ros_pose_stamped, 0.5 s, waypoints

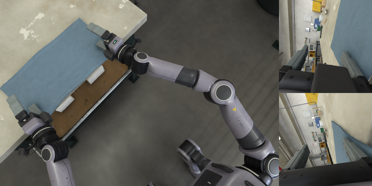R 801 -187 902, 99 10 -13, -13 -1 -99, 93. L 799 164 903, 99 -10 -13, -13 1 -99, 93. Camera 428 -18 1521, 16 -18 -97, -74 -67 0
right_pose: {position: {x: 0.8013, y: -0.1868, z: 0.9020}, orientation: {x: -0.555, y: 0.505, z: -0.442, w: 0.491}}
right_gripper: {position: 0.0929}
left_pose: {position: {x: 0.7991, y: 0.1643, z: 0.9025}, orientation: {x: -0.503, y: 0.558, z: -0.491, w: 0.441}}
left_gripper: {position: 0.0933}

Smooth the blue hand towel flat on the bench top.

right_pose: {position: {x: 0.7780, y: -0.1863, z: 0.9148}, orientation: {x: -0.557, y: 0.506, z: -0.439, w: 0.491}}
right_gripper: {position: 0.0892}
left_pose: {position: {x: 0.7760, y: 0.1651, z: 0.9174}, orientation: {x: -0.503, y: 0.560, z: -0.491, w: 0.439}}
left_gripper: {position: 0.0894}
